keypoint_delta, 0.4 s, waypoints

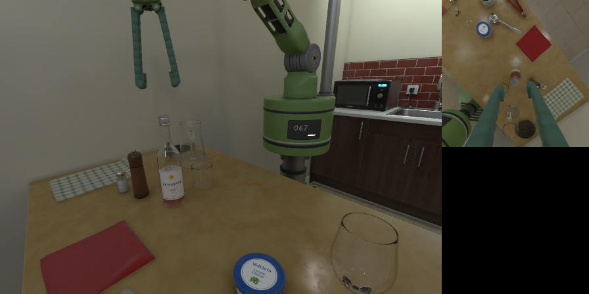R -178 10 639, 1 100 0, -99 1 -14, 70. Camera 1320, -1 32 95, 100 4 0

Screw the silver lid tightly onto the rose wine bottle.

done
